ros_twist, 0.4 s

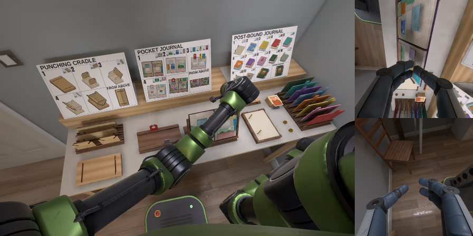R 59 -604 998, -71 -1 -71, 3 100 -4, 21, tips 0 -20 145, 12 18 147, -12 18 146. L 498 -315 1077, 5 -9 -99, 100 6 5, 0, tips 0 7 145, 12 -7 147, -12 -7 147. Base. Camera 100 -16 1704, 52 -9 -85, -18 -98 0

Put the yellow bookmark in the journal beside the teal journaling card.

right_twist: {linear: {x: 0.000, y: 0.000, z: 0.000}, angular: {x: 0.00, y: 0.00, z: 0.00}}
right_gripper: {position: 0.021}
right_thumb: {thumb_x: 0.000, thumb_y: 0.000, thumb_z: 0.000}
right_index: {index_x: 0.000, index_y: 0.000, index_z: 0.000}
right_middle: {middle_x: 0.000, middle_y: 0.000, middle_z: 0.000}
left_twist: {linear: {x: 0.008, y: 0.001, z: -0.016}, angular: {x: 0.00, y: 0.00, z: 0.00}}
left_gripper: {position: 0.000}
left_thumb: {thumb_x: 0.000, thumb_y: 0.000, thumb_z: 0.000}
left_index: {index_x: 0.000, index_y: 0.000, index_z: 0.000}
left_middle: {middle_x: 0.000, middle_y: 0.000, middle_z: 0.000}
cmd_vel: {linear: {x: 0.000, y: 0.000}, angular: {z: 0.000}}
